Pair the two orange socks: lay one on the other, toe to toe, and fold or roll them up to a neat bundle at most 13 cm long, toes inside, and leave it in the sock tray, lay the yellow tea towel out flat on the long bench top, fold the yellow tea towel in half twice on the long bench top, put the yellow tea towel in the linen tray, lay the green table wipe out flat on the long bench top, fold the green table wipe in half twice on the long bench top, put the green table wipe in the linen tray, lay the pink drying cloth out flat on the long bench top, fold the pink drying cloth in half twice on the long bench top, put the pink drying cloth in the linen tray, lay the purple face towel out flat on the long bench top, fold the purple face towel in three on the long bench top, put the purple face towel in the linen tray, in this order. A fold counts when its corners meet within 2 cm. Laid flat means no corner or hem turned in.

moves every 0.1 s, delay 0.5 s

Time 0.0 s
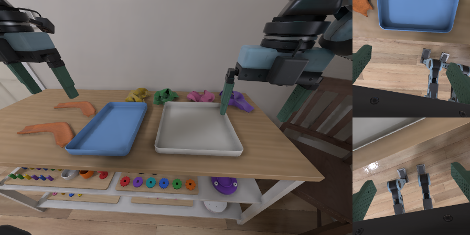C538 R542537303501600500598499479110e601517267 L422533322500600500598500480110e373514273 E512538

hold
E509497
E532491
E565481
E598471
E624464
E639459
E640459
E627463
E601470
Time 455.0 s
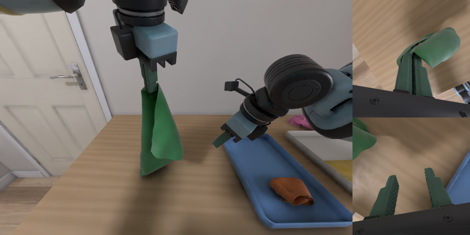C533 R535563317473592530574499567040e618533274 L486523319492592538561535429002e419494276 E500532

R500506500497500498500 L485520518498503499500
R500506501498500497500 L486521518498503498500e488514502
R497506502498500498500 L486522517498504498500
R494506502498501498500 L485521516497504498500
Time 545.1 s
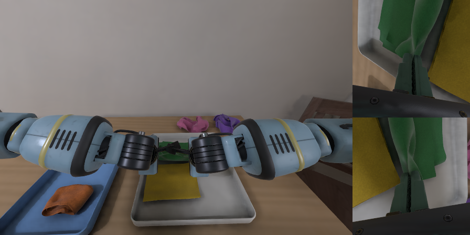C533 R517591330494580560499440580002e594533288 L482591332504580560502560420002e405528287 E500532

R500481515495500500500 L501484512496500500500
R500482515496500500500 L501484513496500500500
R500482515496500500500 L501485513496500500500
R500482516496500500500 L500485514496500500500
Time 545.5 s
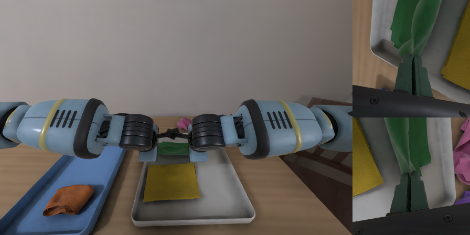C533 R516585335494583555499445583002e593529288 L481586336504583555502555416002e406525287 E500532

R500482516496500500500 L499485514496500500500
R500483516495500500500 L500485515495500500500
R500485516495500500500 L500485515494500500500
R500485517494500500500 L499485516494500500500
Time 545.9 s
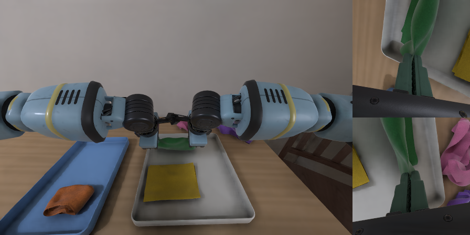C533 R516577341494587549499451587002e591526288 L482579341504587549502549413002e408523287 E500532

R500486517494500499500 L499486516494500500500
R499489512496500500500 L500490513495499500500
R500493507497500500500 L500494509497500500500
L500496505
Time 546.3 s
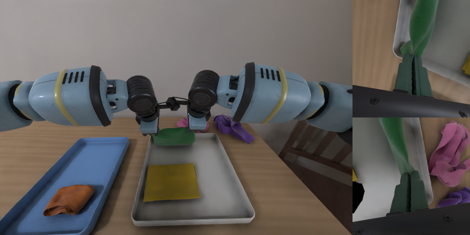C533 R516569348493590542499457590002e586524289 L482573348504590543502543410002e412522288 E500532

R500499501
R499500500
hold
hold
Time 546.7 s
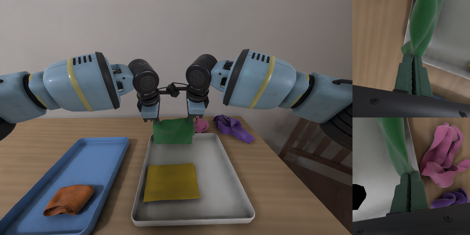C533 R516564354494593535499464593002e580523290 L481568353504594535503535406002e417521289 E500532

hold
hold
hold
L500500500499500500500
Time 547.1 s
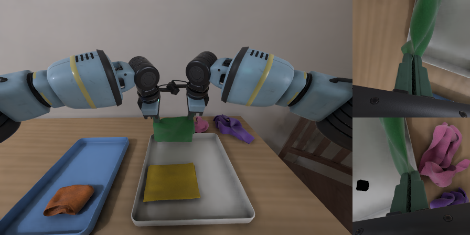C533 R516564354494594535498465594002e580523291 L481567354504594535502535406002e417521289 E500532

hold
hold
hold
hold
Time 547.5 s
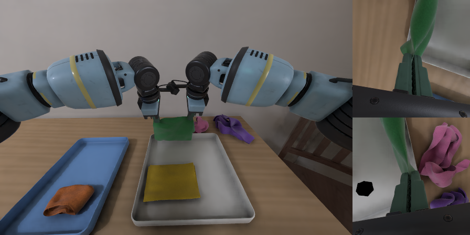C533 R516564354494594535498465594002e580523291 L481567354504594535502535406002e417521289 E500532

hold
hold
hold
hold
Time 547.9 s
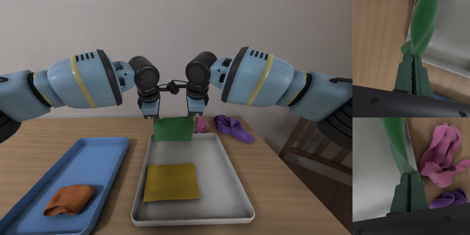C533 R516564354494594535498465594002e580523291 L481567354504594534502534406002e418521289 E500532

hold
hold
hold
hold
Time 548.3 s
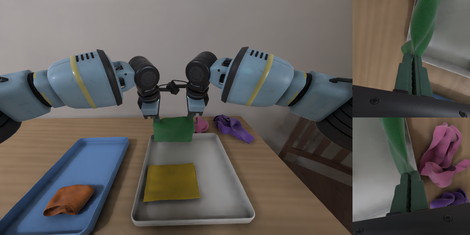C533 R516564354494594535499465594002e580523291 L481567354504594534502534406002e418521289 E500532

hold
hold
hold
hold
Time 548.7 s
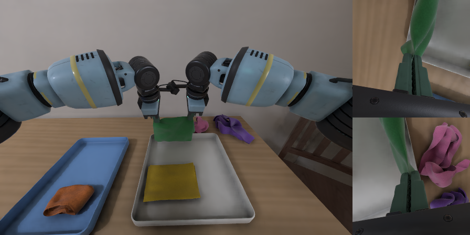C533 R516564354494594535499465594002e580523291 L481567354504594534502534406002e418521289 E500532

R500492500502500500500 L501493500502500500500e500493497
R500484500504500500500e501491497 L501484500504500500500
R500476500505500500500 L500475499505500500500
R499472500506500500500 L499471499506500500500
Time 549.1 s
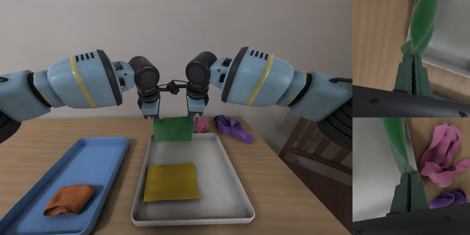C533 R516564354494594535499465594002e580523291 L481567354504594534502534406002e418521289 E500532

R499479499505500500500 L499477499505500500500
R500485500503500500500 L500485500503500500500
R501493500502500500500 L500493500502500500500
R500498500
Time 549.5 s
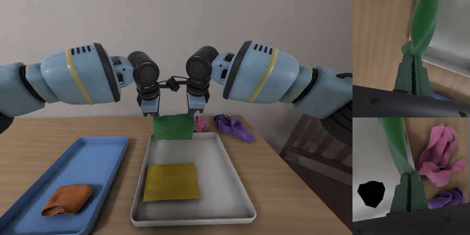C533 R516556354494592539499461592002e580518289 L482559354504592539502539408002e417516287 E500532

R500500500
hold
hold
hold
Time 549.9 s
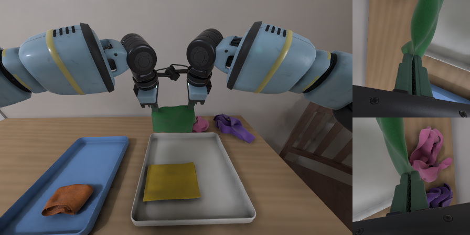C533 R516549354494590544499456590002e581515288 L481552354504590544502544410002e416513286 E500532

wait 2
B500502500
B500504500
B500506500
B500509500
B499511500
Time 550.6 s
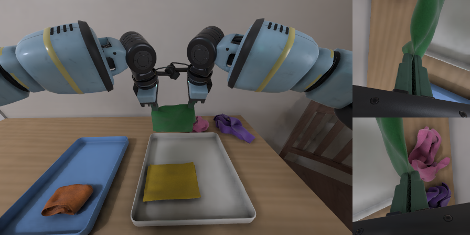C533 R516549354494589544498455590002e581515288 L481552354504590544502544410002e416513286 E500532

B499513500
B499515500
B500517500
B500519500
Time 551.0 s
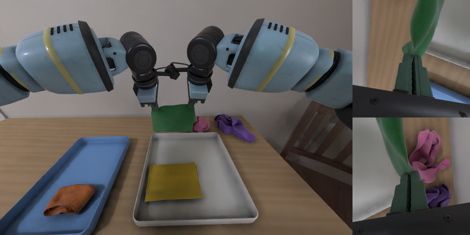C533 R516549354494589544499456590002e581515288 L481552354504590544502544410002e416513286 E500532

B499521501
B499523501
B499525500
B499527500
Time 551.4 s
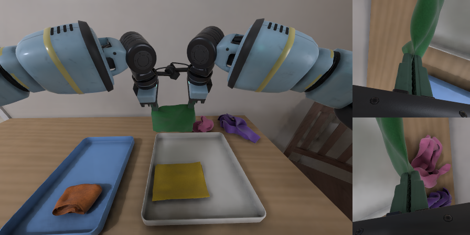C533 R516549354494589544498455590002e581515288 L481552354504590544502544410002e416513286 E500532

B499528500
B499529500
B498531500
B498533501
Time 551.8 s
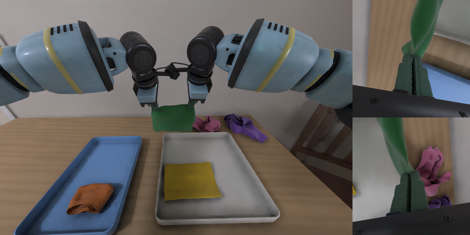C533 R516549354494589544498455590002e581515288 L481552354504590544502544410002e416513286 E500532

B499534501
B499535500
B499536500
B498537500
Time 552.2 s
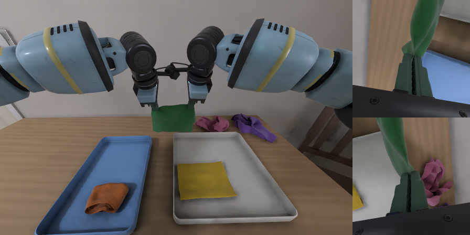C533 R516549354494589544498456590002e581515288 L481552354504590544502544410002e416513286 E500532

B498538501
B499539501
B499539500
L500500501 B498540500
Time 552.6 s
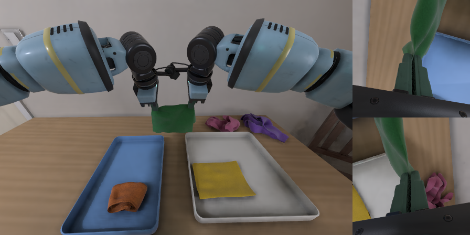C533 R516549354494589544498456590002e581515288 L481552354504590544502544410002e416513286 E500532

B498540500
B498541501
B499541501
B499541500
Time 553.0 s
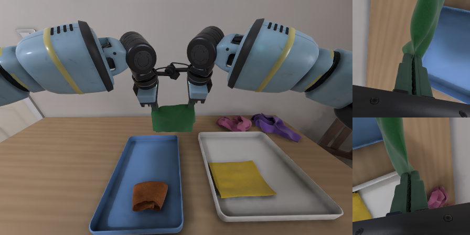C533 R516549354494589544498456590002e581515288 L481552354504590544502544410002e416513286 E500532

B499540500
B498540500
B498540501
B498540501
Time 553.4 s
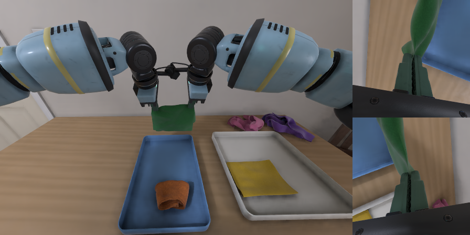C533 R516549354494589544498455590002e581515288 L481552354504590544502544410002e416513286 E500532

B498539501
B499538500
B499538500
B499537500
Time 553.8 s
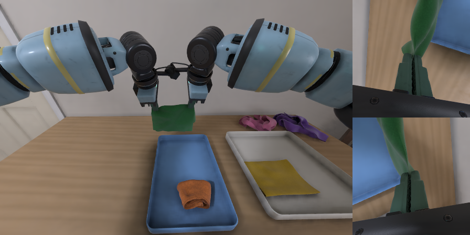C533 R516549354494589544498455590002e581515288 L481552354504590544502544410002e416513286 E500532

B498536500
B498534501
B499533501
B499532500
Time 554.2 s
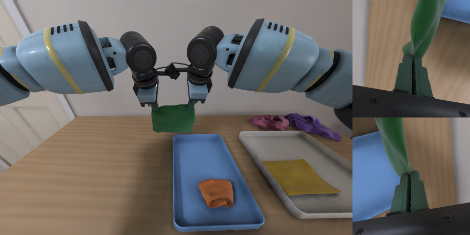C533 R516549354494589544498455590002e581515288 L481552354504590544502544410002e416513286 E500532

B499531500
B499529500
B499527500
B499525500
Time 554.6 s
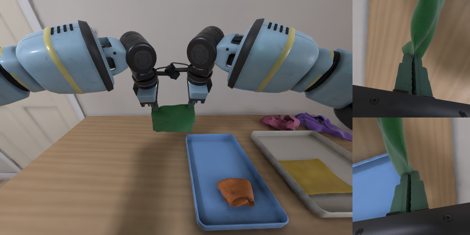C533 R516549354494589544498455590002e583515288 L481552354504590544502544410002e418513286 E500532

B499524501
B499522501
B499520500
B499518500
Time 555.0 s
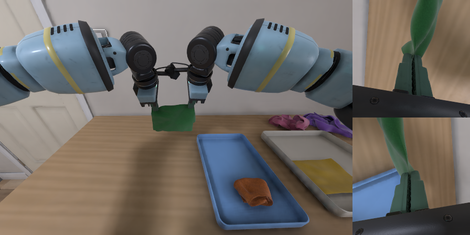C533 R516549354494589544498455590002e581515288 L481552354504590544502544410002e416513286 E500532

B499516500
B500514500
B500512500
B500510500
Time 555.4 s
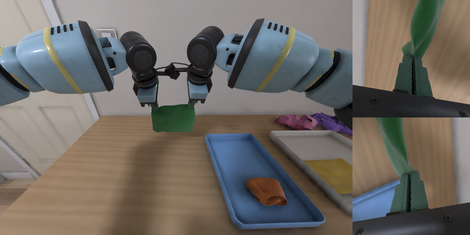C533 R516549354494589544498456590002e581515288 L481552354504590544502544410002e416513286 E500532

B500508500
B500505500
B499503500
hold
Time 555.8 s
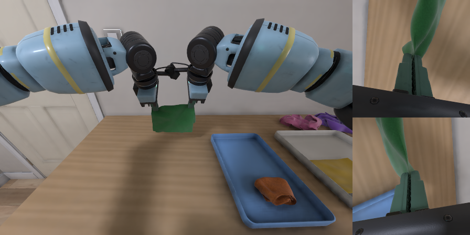C533 R516549354494589544498455590002e581515288 L481552354504590544502544410002e416513286 E500532

hold
hold
hold
hold
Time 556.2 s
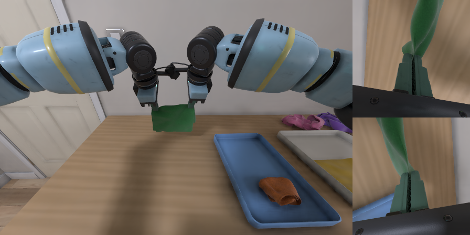C533 R516549354494589544498456590002e581515288 L481552354504590544502544410002e416513286 E500532

hold
hold
R494500502 L494500502
R487500503 L486500504
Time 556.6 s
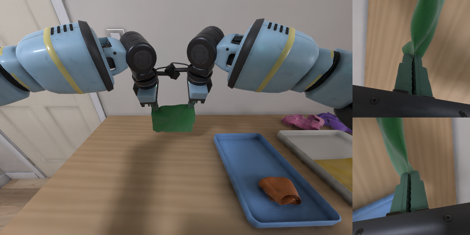C533 R516549354494589544498456590002e581515288 L481552354504590544502544410002e416513286 E500532

R479502504 L479501505
R476503506 L476502505
R475504507 L475503506
R475504507 L475504507
R476506506 L475505508e485503495
R476508506 L476507508
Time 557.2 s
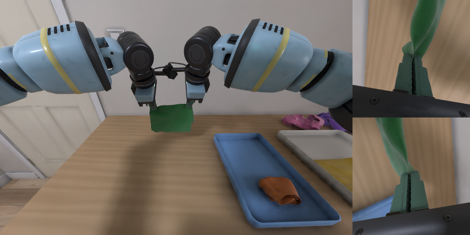C533 R511549355494590544499456590002e576516289 L476552355504590544502544410002e413514285 E500532

R478510508 L478510507
R480514509 L480514508
R487518509 L486518508
R493522507 L493523508
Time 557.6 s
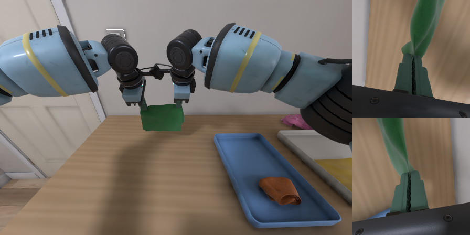C533 R500552358494590544498456590002e564517290 L465554358504590544502544410002e406516283 E500532

R498523506 L497525506
R500522502500501500500e501508502 L499525502
R500519493 L499521493e493506498
R500515485500500500500 L500516484
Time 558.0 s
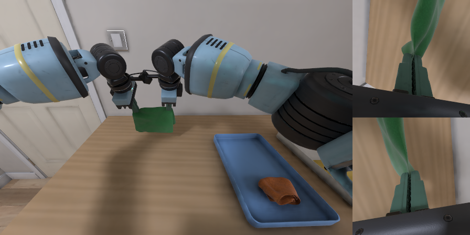C533 R492558362494590544498456590002e554521291 L457561362504590544502544410002e401521283 E500532

R500511479 L501508479
R500513476 L500510476
R500511477 L499509477
R500512477500500500500 L500511478
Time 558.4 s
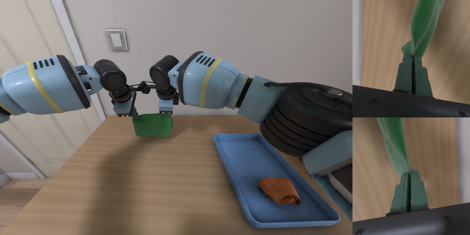C533 R492566362495590544499456590002e555524292 L456569362504590544502544410002e399525283 E500532

R501514478 L500513479500501500500e489502493
R501515480 L501515480
R500516480501500500500 L501515481501500500500
R500518481 L501517481
